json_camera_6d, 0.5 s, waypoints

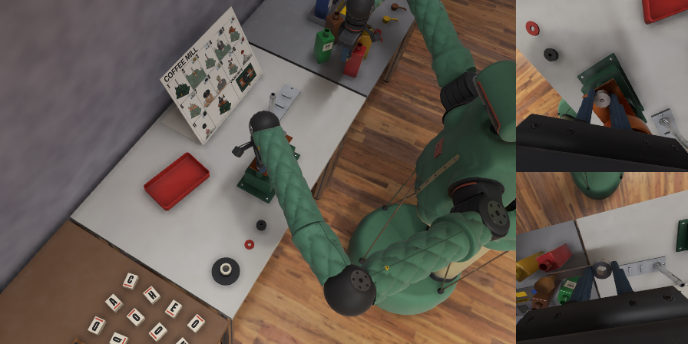R 308 -411 1586, -4 51 86, -51 73 -46, 34. L 9 -23 1458, -4 51 86, -25 -84 48, 26. Camera 1384, 4 -51 -86
{"right": {"position": [0.308, -0.411, 1.586], "rotation": [0.860, 0.457, -0.227, -0.508, 0.730, -0.458], "gripper": 0.034}, "left": {"position": [0.009, -0.023, 1.458], "rotation": [-0.968, 0.192, -0.161, -0.247, -0.840, 0.484], "gripper": 0.026}}

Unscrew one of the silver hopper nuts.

{"right": {"position": [0.308, -0.411, 1.585], "rotation": [0.860, 0.457, -0.227, -0.508, 0.730, -0.456], "gripper": 0.000}, "left": {"position": [0.009, -0.024, 1.459], "rotation": [-0.782, 0.520, -0.344, -0.622, -0.686, 0.376], "gripper": 0.000}}
